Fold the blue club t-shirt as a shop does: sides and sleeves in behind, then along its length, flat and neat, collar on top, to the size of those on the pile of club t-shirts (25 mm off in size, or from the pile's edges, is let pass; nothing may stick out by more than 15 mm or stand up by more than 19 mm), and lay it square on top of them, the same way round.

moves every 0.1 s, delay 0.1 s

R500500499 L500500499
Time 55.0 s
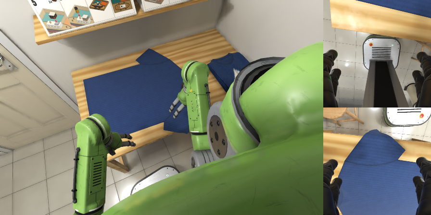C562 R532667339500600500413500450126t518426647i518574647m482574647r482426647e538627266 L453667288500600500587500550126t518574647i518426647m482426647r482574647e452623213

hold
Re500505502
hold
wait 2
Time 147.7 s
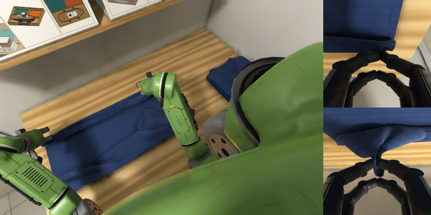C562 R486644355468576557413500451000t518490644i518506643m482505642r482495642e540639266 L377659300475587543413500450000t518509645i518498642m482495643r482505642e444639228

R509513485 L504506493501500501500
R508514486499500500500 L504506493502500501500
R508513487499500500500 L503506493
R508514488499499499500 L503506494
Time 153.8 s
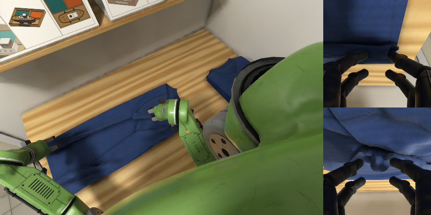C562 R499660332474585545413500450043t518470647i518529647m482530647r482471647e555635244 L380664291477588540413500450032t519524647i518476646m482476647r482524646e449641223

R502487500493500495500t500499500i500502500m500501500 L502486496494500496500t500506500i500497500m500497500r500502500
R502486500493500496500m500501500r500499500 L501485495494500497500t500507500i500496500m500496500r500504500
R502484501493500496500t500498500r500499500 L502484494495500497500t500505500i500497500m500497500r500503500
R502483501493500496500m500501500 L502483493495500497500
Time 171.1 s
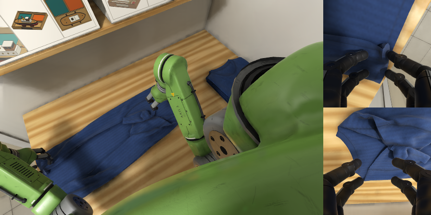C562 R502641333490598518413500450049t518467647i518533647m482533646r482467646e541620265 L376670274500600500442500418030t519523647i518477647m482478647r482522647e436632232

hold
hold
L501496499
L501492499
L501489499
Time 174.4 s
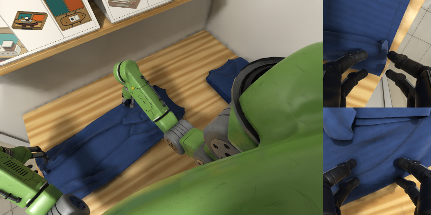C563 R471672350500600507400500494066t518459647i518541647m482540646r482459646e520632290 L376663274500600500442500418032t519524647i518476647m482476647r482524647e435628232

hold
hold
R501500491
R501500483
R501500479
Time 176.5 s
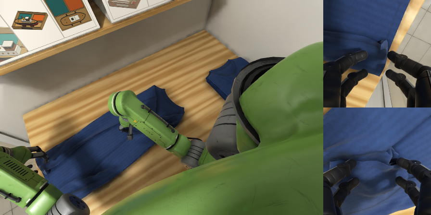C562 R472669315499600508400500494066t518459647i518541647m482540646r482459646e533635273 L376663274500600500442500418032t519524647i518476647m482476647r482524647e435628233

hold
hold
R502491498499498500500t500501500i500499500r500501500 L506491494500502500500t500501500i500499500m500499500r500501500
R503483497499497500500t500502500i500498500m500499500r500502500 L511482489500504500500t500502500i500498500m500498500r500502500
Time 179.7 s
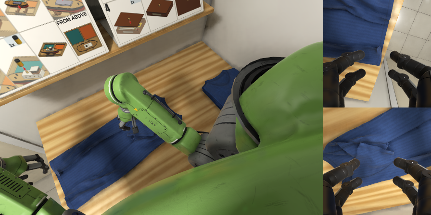C562 R476649312499600503404500472055t518464647i518536647m482536647r482465646e536613271 L386651263500600500432500427041t519529647i518471647m482472647r482529647e447614224

R534512514t500503500i500495500m500495500r500504500
R539515515501501500500t500513497i500481496m500481496r500518496
R537515514501502500500t500504500i500496500m500496500r500504500
R535516512t500504500i500495500m500495500r500505500
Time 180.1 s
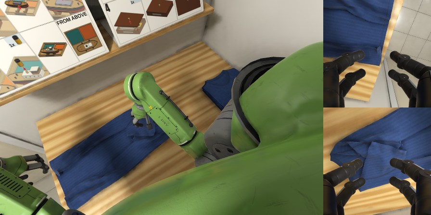C562 R489654318499600503404500473037t518472645i518525645m482525645r482474645e541616267 L386651263500600500432500427041t519529647i518471647m482472647r482529647e447614224

R532517511501501499500t500504500i500495500m500495500r500505500
R530517509501501499500t500500501i500499500m500499500r500500501
R529517508501501500500t500500501i500502501m500502501
R527518507502501500500
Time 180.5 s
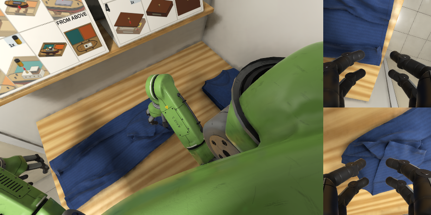C562 R503661322499600503403500475033t518474646i518523646m482523646r482476646e545620260 L386651263500600500432500427041t519529647i518471647m482472647r482529647e447614224

R524518506
R515511503501501499500e500508493
R501500500500500500500e500500500
hold
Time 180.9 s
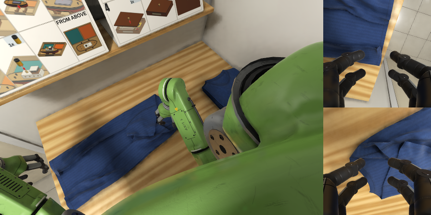C562 R510667325499600505403500476036t518473647i518526647m482526647r482474646e545623255 L386650263500600500432500427041t519529647i518471647m482472647r482529647e446614224

R498498499
hold
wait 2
R500500500
R498500501 B498500499
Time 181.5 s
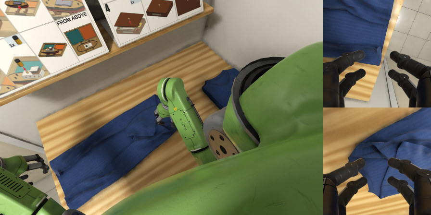C562 R509667324498600504403500476036t518473647i518526647m482526647r482474646e545623256 L386651263500600500432500427041t519529647i518471647m482472647r482529647e447614224

R496500503 B496499498
R494499504500499500500 B494498497
R493499505 B492498496
R492499506 B490498495
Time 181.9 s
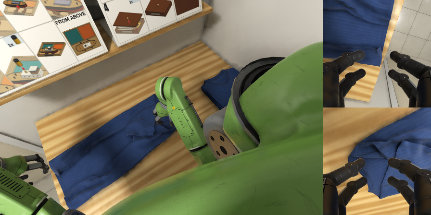C562 R508667326499600504403500475036t518473647i518526647m482526647r482474646e545623258 L386651263500600500432500427041t519529647i518471647m482472647r482529647e447614224

R489499507500499501500 B489498494
R487499508500498501500 B487497494
R486500509 B486497494
R485499510501499500500 B486497493
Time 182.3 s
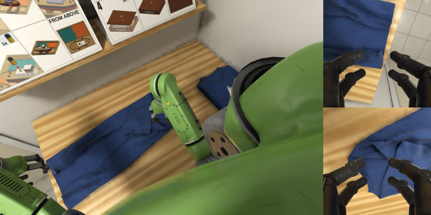C562 R502667329498600504404499473036t518473647i518526647m482526647r482474646e542624263 L386651263500600500432500427041t519529647i518471647m482472647r482529647e447614224

R485499510501498500500 B486497492
R485499511 B485496492
R484500510500498500500 B484496492
R484500510 B484496493
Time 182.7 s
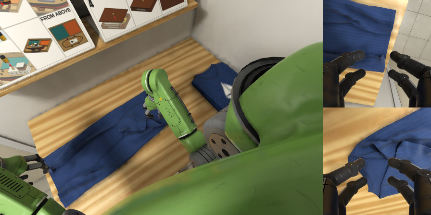C562 R496667334499600505404500471036t518473647i518526647m482526647r482474646e538624270 L386651263500600500432500427041t519529647i518471647m482472647r482529647e447614224

R485499509500499501500 B485497493
R486498509500498501500 B486497493
R486499508 B487497493
R487499507 B488497494
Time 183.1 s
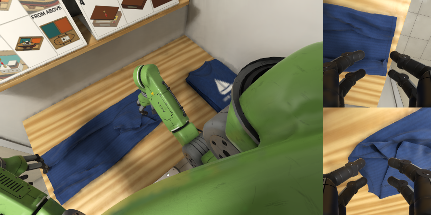C562 R489667338498600504405500470036t518473647i518526647m482526647r482474646e534624276 L386651263500600500432500427041t519529647i518471647m482472647r482529647e447614224

R489500507501499500500 B490498495
R491500506 B492498496
R493499504500499501500 B493498496
R495499503 B494499497
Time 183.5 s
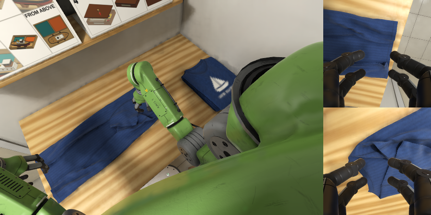C562 R483667342499600504405500468036t518473647i518526647m482526647r482474646e529624280 L386651263500600500432500427041t519529647i518471647m482472647r482529647e447615224

R498500501
R499499500
hold
hold
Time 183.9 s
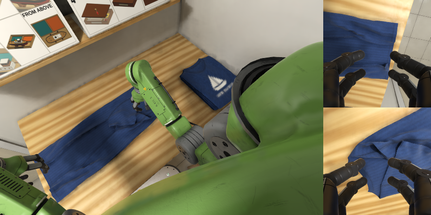C562 R482666343498600504406499467036t518473647i518526647m482526647r482474646e528624282 L386651264500600500432500427041t519529647i518471647m482472647r482529647e446614224

hold
hold
hold
R506506501t500501500i500499500m500499500r500501500
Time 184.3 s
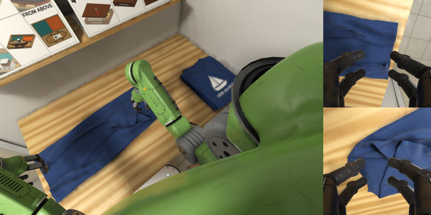C562 R482667343498600504406499467036t518473647i518526647m482526647r482474646e529624281 L386651263500600500432500427041t519529647i518471647m482472647r482529647e447614224

R511514503501501500500t500502500m500498500r500502500
R514517504t500504499i500494499m500494499r500505499
R514517504t500502500i500498500m500498500r500502500
R514517504501501500500t500503499i500495499m500495499r500504499
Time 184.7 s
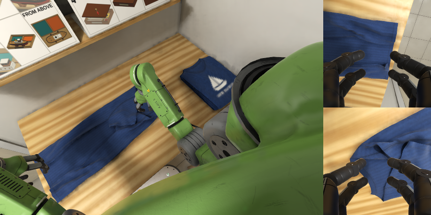C562 R485671344498600505405500468034t518475647i518525647m482525647r482475646e531626280 L386651263500600500432500427041t519529647i518471647m482472647r482529647e447614224

R514516504t500499500i500500501m500499500r500499500
R514516504501501500500t500500501i500501500m500501500r500500501
R512515503t500500501r500499501
R508509501501500500500
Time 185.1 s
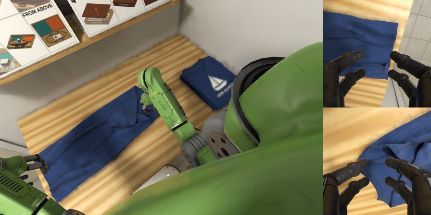C562 R491679346498600506405500469029t518476646i518522647m482522646r482477646e533629278 L386651263500600500432500427041t519529647i518471647m482472647r482529647e447614224

hold
hold
hold
hold
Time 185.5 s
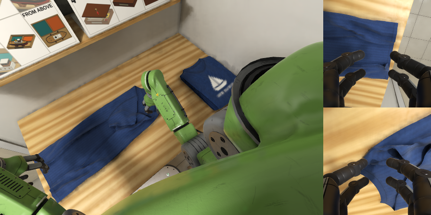C562 R493682347498600506405500469030t518477647i518523646m482523646r482477647e534630277 L386651263500600500432500427041t519529647i518471647m482472647r482529647e447614224

R501506506504505501500
R502513511508509502500
R503515511510510503500
R503514509511510503500
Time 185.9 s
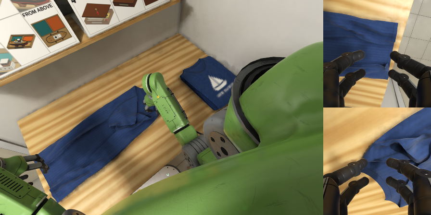C562 R494685350497599514403501477030t518477647i518523646m482523646r482477647e534632276 L386651263500600500432500427041t519529647i518471647m482472647r482529647e447614224

R502513506511510502500
R501512504510509502500
R501511501507507502500
R501511500504504501500
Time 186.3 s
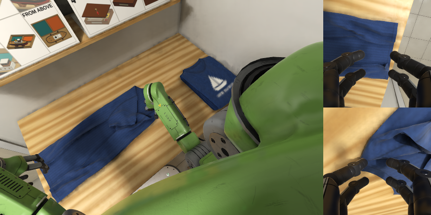C562 R494691354498596529400500491030t518477647i518523646m482523646r482477647e537635271 L386651263500600500432500427041t519529647i518471647m482472647r482529647e447614224

R501510499503503500500
R501509498502503500500
R501508498502503500500
R501507499503503501500
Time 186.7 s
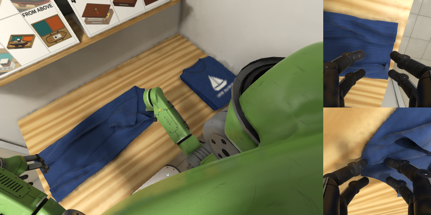C562 R494695353499595532400500496030t518477647i518523646m482523646r482477647e538636269 L386651263500600500432500427041t519529647i518471647m482472647r482529647e447614224

R501504499
hold
hold
Rt500502500i500498501m500498500r500502500
Rt500505499i500495499m500495499r500506499
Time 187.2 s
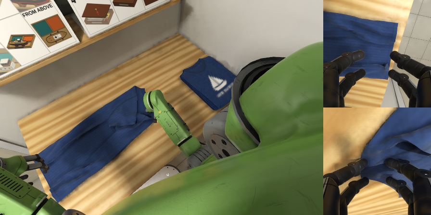C562 R494697354499594534400499498029t518477647i518523646m482523646r482477647e539637269 L386651263500600500432500427041t519529647i518471647m482472647r482529647e447614224

Rt500509497i500489497m500488497r500513496
Rt500511496i500486495m500486495r500515495
R501499499t500509497i500488496m500488496r500512496
Rt500505499m500494499r500506499
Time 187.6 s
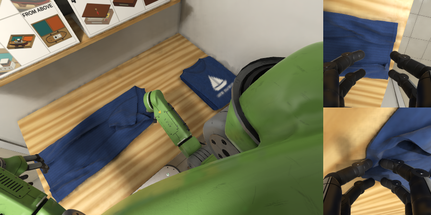C562 R495697353499594534400500498007t518488644i518511643m482511643r482490643e539637268 L386651263500600500432500427041t519529647i518471647m482472647r482529647e447614224

Rt500501501i500500501m500500501r500500501
Ri500502502m500502502r500498502
Rt500499502i500503503m500503502r500497502
Rt500501501i500501501m500501501r500499501
Rt500502500i500498500m500498500r500502500
Rt500504499i500495499m500495499r500505499
Rt500507498i500491497m500491497r500509497
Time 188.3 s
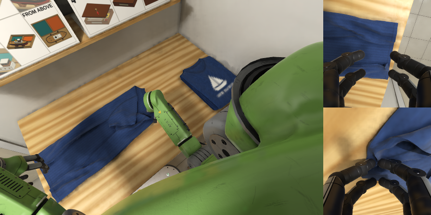C562 R495697353499594534400500498003t518490645i518510644m482510644r482491644e539637268 L386651263500600500432500427041t519529647i518471647m482472647r482529647e447614224

Rt500507497i500491496m500491496r500509496
Rt500508497i500489496m500490496r500510496
Rm500490496
hold
Rt500509496i500488495m500489496r500510496
Rr500511495
Rt500510496
Rm500489495
hold
R502498500500501500500
R502496499500502500500r500512495
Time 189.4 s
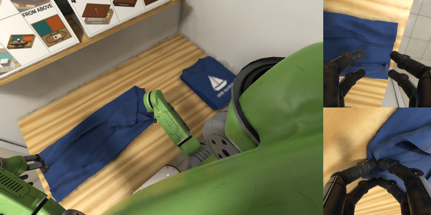C562 R495697353499594534400500498000t518492646i518507645m482506644r482494644e539637268 L386651263500600500432500427041t519529647i518471647m482472647r482529647e447614224

R502494499500503500500
R503493499500503500500
R503493500500502500500t500510495i500487494
R502494499500502500500
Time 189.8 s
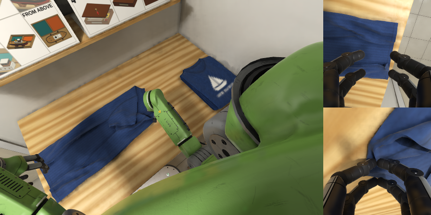C562 R495695353500594534400500502000t518492646i518507645m482506644r482495645e539636268 L386651263500600500432500427041t519529647i518471647m482472647r482529647e447614224

hold
hold
hold
R504498499500505500500
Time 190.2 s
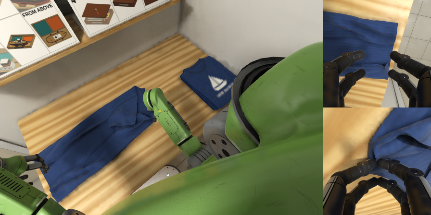C562 R496693353501594534400500504000t518492646i518507645m482506645r482495645e539636268 L386651263500600500432500427041t519529647i518471647m482472647r482529647e447614224

R508496498500510500500
R509495497500511500500
R509496497500511499500
R509498497500511499500
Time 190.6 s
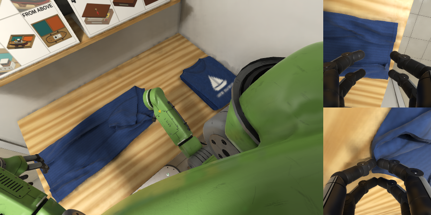C562 R499692352506594534401500517000t518492646i518507645m482506645r482495645e539636268 L386651263500600500432500427041t519529647i518471647m482472647r482529647e447614224

R508499497500512500500
R508500497500512500500
R509500497500512500500
R509501496500512500500
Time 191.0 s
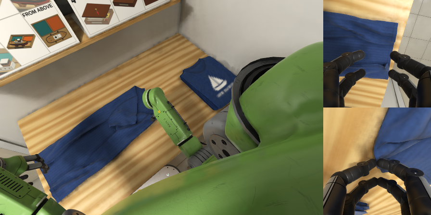C562 R502692351511594532405500532000t518492646i518507645m482506645r482495645e539636268 L386651263500600500432500427041t519529647i518471647m482472647r482529647e447614224

R509501496500512500500
R508502496500512499500
R507502496500512499500
R507502496500510500500
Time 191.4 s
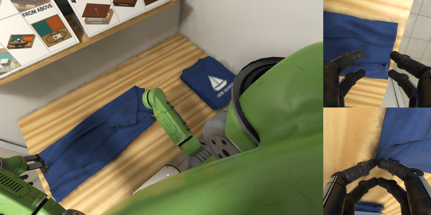C562 R506692350518594529414500551000t518492646i518507645m482506645r482495645e539636268 L386651263500600500432500427041t519529647i518471647m482472647r482529647e447614224

R506503497500508500500
R506504497500508500500
R505504497500508500500
R504504498500508500500
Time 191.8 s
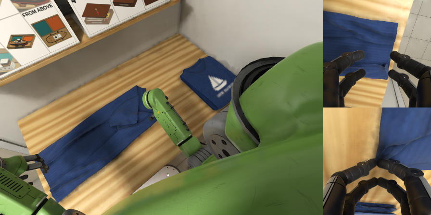C562 R509694348521594527422500562000t518492646i518507645m482506645r482495645e539636268 L386651263500600500432500427041t519529647i518471647m482472647r482529647e447614224

R503503498500507500500
R503502498500504500500
R502501499
hold
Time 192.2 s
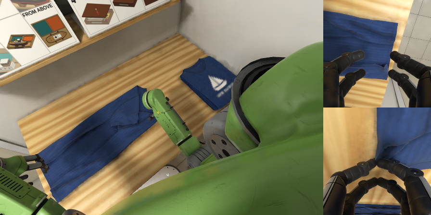C562 R510695348524594525427500568000t518492646i518507645m482506645r482495645e539637269 L386651263500600500432500427041t519529647i518471647m482472647r482529647e447614224

hold
R502499498
R503499497t500507497i500491497m500493497r500507497
R503500497t500497499i500502500m500503500r500496500
R503500497t500496501i500505502m500506502r500493502
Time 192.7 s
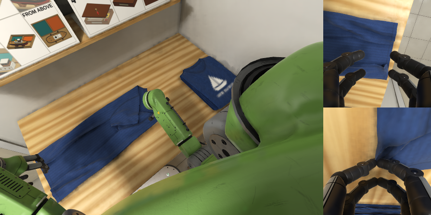C562 R510695347524594525427500568000t518492646i518507645m482506645r482495645e539637268 L386651263500600500432500427041t519529647i518471647m482472647r482529647e447614224

R503499497t500489501i500512502m500512502r500488502
R503499498t500488501i500513501m500513501r500487501
Rt500492500i500509500
R501499499i500504500m500505500r500495500
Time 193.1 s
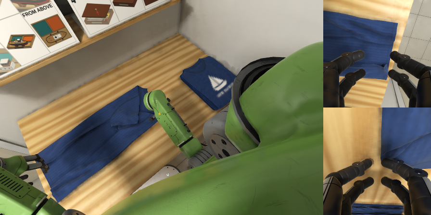C562 R511695346524594525427500568018t518482647i518517646m482516646r482484646e540637267 L386651263500600500432500427041t519529647i518471647m482472647r482529647e447614224

R501496499
R501493499
R501490499
R500489499
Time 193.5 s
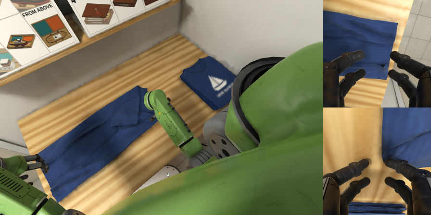C562 R511694346524594525427500568025t518479646i518521646m482521646r482479646e540636267 L386651263500600500432500427041t519529647i518471647m482472647r482529647e447614224

R500489499
R500491500
R501495500
hold
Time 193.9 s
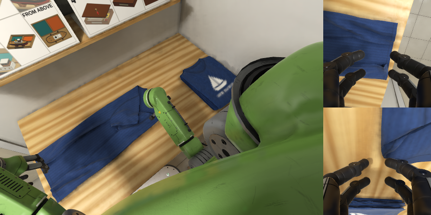C562 R511689346523594525427500568025t518479646i518521646m482521646r482479646e540636267 L386651263500600500432500427041t519529647i518471647m482472647r482529647e447614224

hold
hold
R489490499500496501500t500499500i500501500r500499500 L501504497501501501500t500502500i500498500m500498500r500502500
R476481498500492501500t500498500i500502500m500502500r500498500 L502508494503501503500
